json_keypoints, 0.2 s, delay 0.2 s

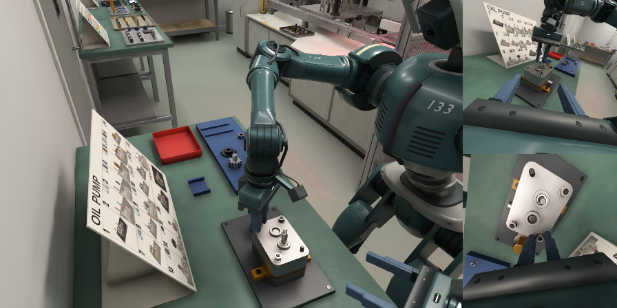R 496 13 106, 1 1 -100, 78 62 1, 19. L 395 219 138, 45 -88 -13, -89 -45 -1, 75. Base. Camera 725 446 631, -29 -76 -57, -93 37 -2
{"right": {"points": [495.0, 12.3, 226.4, 480.6, 0.9, 106.2, 511.3, 25.4, 106.6]}, "left": {"points": [340.8, 325.4, 154.1, 352.5, 197.9, 137.7, 437.1, 241.0, 138.2]}, "base": [0.0, 0.0, 0.000]}

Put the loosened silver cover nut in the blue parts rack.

{"right": {"points": [495.2, 12.0, 226.6, 483.2, 11.2, 106.5, 509.4, 14.5, 106.8]}, "left": {"points": [340.6, 325.5, 153.8, 352.3, 198.0, 137.5, 436.9, 241.2, 137.9]}, "base": [0.1, 0.0, 0.000]}
